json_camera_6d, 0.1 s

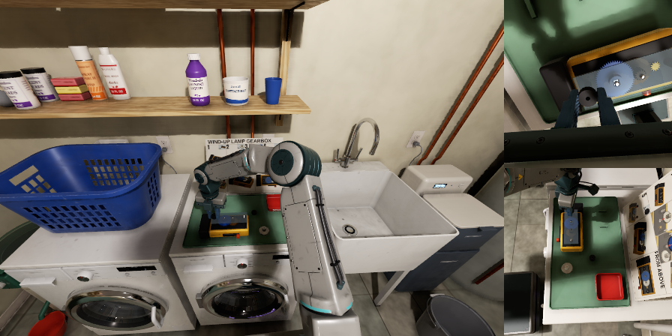R -160 201 796, 0 82 57, 99 10 -14, 24. Base. Camera 715, 0 -82 -57
{"arm": {"position": [-0.160, 0.201, 0.796], "rotation": [0.168, -0.560, 0.811, 0.986, 0.097, -0.137], "gripper": 0.024}, "base": [0.000, 0.000, 0.000]}

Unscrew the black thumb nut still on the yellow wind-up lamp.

{"arm": {"position": [-0.159, 0.201, 0.797], "rotation": [0.209, -0.556, 0.805, 0.978, 0.121, -0.171], "gripper": 0.014}, "base": [0.000, 0.000, 0.000]}
